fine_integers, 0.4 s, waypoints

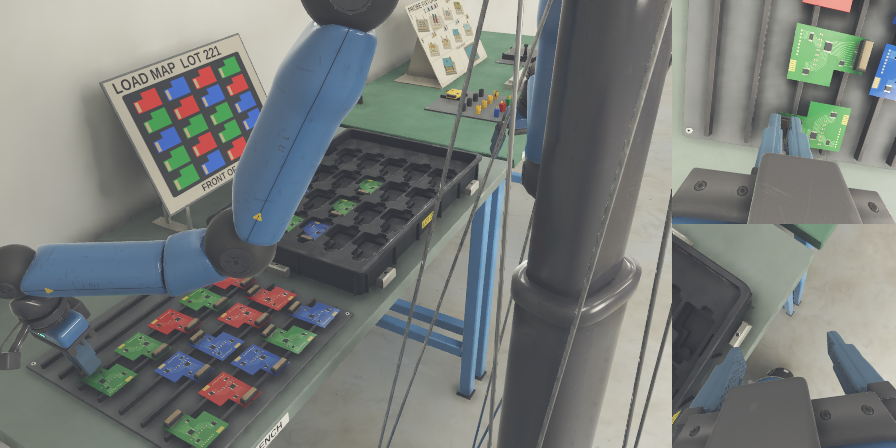R 341 -474 114, 39 -20 -90, -45 -89 0, 94. L 388 541 32, 8 -24 -97, -94 -34 0, 10. Base. Camera -479 665 729, 69 -51 -51, -62 -79 -4
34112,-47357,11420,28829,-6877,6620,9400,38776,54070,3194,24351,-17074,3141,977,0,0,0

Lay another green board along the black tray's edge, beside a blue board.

34097,-47370,11437,28829,-6877,6619,9400,38918,50494,7205,25310,-15769,3412,0,-5,5,1
